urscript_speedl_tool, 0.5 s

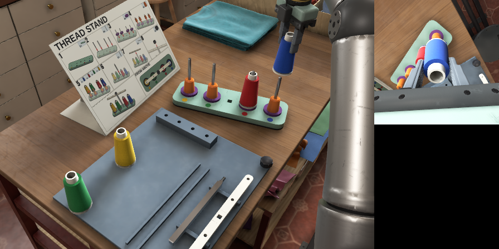R 282 496 859, 1 100 0, 40 0 -92, 43. Base. Camera 762, 1 68 73, 100 -1 0

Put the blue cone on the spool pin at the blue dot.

speedl(in_tool([-0.001, -0.003, 0.135, 0.00, 0.00, 0.00]), a=5)
rq_move(179)
set_base([0.000, 0.000, 0.000])
